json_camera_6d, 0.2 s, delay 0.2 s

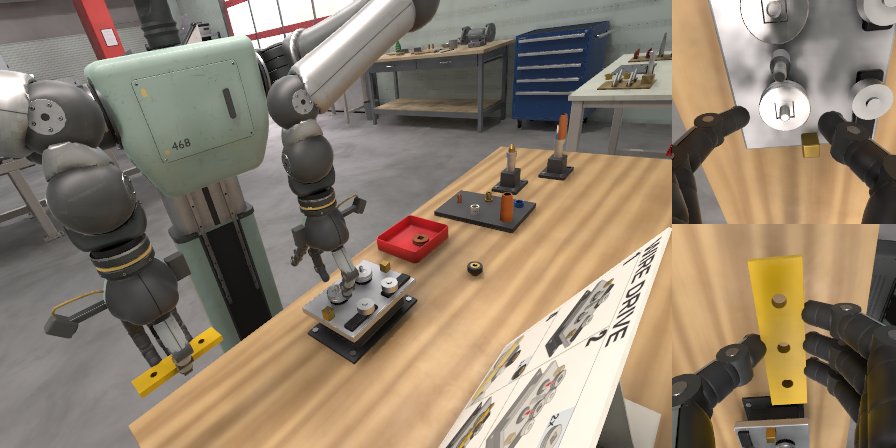R -213 175 488, 17 87 46, -70 -22 68, 24, tips 0 -21 145, 23 20 146, 0 20 146, -23 20 146. L -2 103 656, 17 87 46, 58 29 -76, 48, tips 0 34 145, 23 -97 134, 0 -32 146, -23 -102 130. Base. Camera 497, -17 -87 -46
{"right": {"position": [-0.213, 0.175, 0.488], "rotation": [-0.692, 0.439, -0.573, -0.702, -0.224, 0.676], "gripper": 0.024, "thumb": [0.000, -0.021, 0.145], "index": [0.023, 0.020, 0.146], "middle": [0.000, 0.020, 0.146], "ring": [-0.023, 0.020, 0.146]}, "left": {"position": [-0.002, 0.103, 0.656], "rotation": [0.795, -0.399, 0.456, 0.582, 0.289, -0.760], "gripper": 0.048, "thumb": [0.000, 0.034, 0.145], "index": [0.023, -0.097, 0.134], "middle": [0.000, -0.032, 0.146], "ring": [-0.023, -0.102, 0.130]}, "base": [0.000, 0.000, 0.000]}

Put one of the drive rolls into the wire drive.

{"right": {"position": [-0.213, 0.175, 0.488], "rotation": [-0.692, 0.438, -0.574, -0.702, -0.224, 0.676], "gripper": 0.009, "thumb": [0.000, 0.009, 0.131], "index": [0.023, 0.002, 0.139], "middle": [0.000, 0.003, 0.139], "ring": [-0.023, 0.003, 0.140]}, "left": {"position": [-0.006, 0.079, 0.643], "rotation": [0.794, -0.401, 0.456, 0.582, 0.290, -0.760], "gripper": 0.049, "thumb": [0.000, 0.034, 0.145], "index": [0.023, -0.102, 0.129], "middle": [0.000, -0.033, 0.146], "ring": [-0.023, -0.103, 0.129]}, "base": [0.000, 0.000, 0.000]}
